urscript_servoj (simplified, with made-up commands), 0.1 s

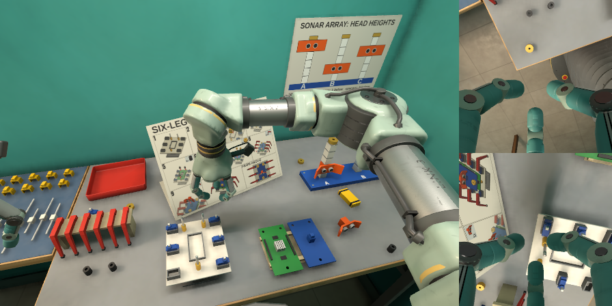R joints 95 23 -93 101 -126 108 63, 503 -74 165, 9 -3 -100, -93 35 -10, 28, tips 0 -22 147, 19 11 147, -20 11 147. L joints 109 61 -83 125 -116 130 -62, 367 288 286, 0 0 -100, 14 -99 0, 28, tips 0 22 147, 19 -11 147, -19 -11 147. Torso joints 357. Base. Head -13 38. Camera 109 -18 604, 76 -18 -62, -23 -97 0
right: servoj([1.6517, 0.4063, -1.6157, 1.7560, -2.2001, 1.8795, 1.1029])
right: rq_move(204)
right: set_thumb([0.000, -0.022, 0.147])
right: set_index([0.019, 0.011, 0.147])
right: set_middle([-0.020, 0.011, 0.147])
left: servoj([1.8964, 1.0659, -1.4527, 2.1755, -2.0244, 2.2689, -1.0848])
left: rq_move(204)
left: set_thumb([0.000, 0.022, 0.147])
left: set_index([0.019, -0.011, 0.147])
left: set_middle([-0.019, -0.011, 0.147])
set_torso([0.357])
set_base([0.000, 0.000, 0.0000])
set_head([-0.2312, 0.6633])

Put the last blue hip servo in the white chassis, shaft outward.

right: servoj([1.6513, 0.4054, -1.6161, 1.7533, -2.1997, 1.8792, 1.1014])
right: set_index([0.019, 0.011, 0.146])
right: set_middle([-0.019, 0.011, 0.146])
left: servoj([1.7738, 0.9821, -1.4733, 1.9854, -2.1404, 2.2288, -0.7620])
left: rq_move(205)
left: set_thumb([0.000, 0.023, 0.147])
set_base([0.000, 0.000, 0.0001])
set_head([-0.2328, 0.6633])
